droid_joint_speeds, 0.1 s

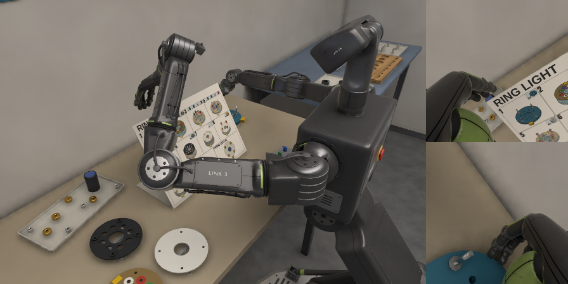R joints 73 34 -67 40 83 -52 -22, 696 -328 861, 2 0 -100, 94 35 2, 48, tips 15 -4 124, 23 59 123, 5 58 119, -9 36 102, -28 104 102. L joints 90 34 -44 101 62 -115 48, 502 184 1171, 0 0 -100, -100 0 0, 96, tips 15 12 123, 21 -106 124, 4 -106 125, -13 -107 122, -28 -104 102. Torso joints 388. Base. Camera -126 781 1614, 50 -67 -55, -81 -58 -2

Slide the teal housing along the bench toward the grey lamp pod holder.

[0.00, 0.02, 0.00, 0.02, 0.00, -0.06, 0.02, 0.66, 0.000, 0.000, 0.000, 0.000, 0.000, 0.000, 0.000, 0.000, 0.000, 0.000, 0.000, 0.000, 0.000, 0.000, 0.000, 0.00, 0.00, 0.00, 0.01, 0.00, 0.00, 0.00, 0.00, 0.000, 0.000, 0.000, 0.000, 0.000, 0.000, 0.000, 0.000, 0.000, 0.000, 0.000, 0.000, 0.000, 0.000, 0.000, 0.000, 0.000, 0.000, 0.00]
